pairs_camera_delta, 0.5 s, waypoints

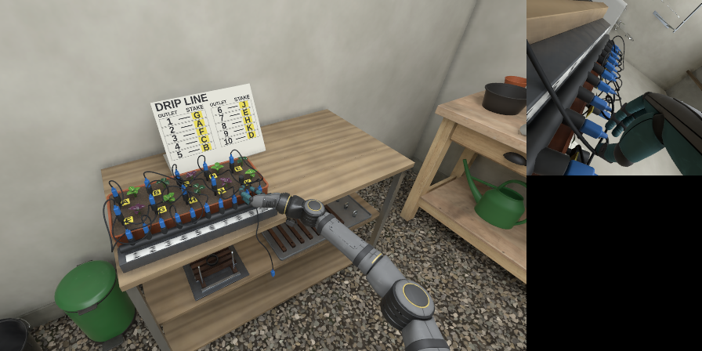R -49 46 884, -54 -45 71, -82 10 -56, 20, tips 13 23 104, 18 56 105, 4 56 105. Base. Camera 1544, 0 -78 -63

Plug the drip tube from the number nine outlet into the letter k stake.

position x=+21 y=+22 z=-29 rotation rx=+0.2 ry=+0.8 rz=-0.9 grip=+2 thumb thumb_x=+0 thumb_y=-2 thumb_z=+0 index index_x=+0 index_y=+2 index_z=+0 middle middle_x=+0 middle_y=+2 middle_z=+0 | base forward=+0 left=+0 turn_left=+0.0
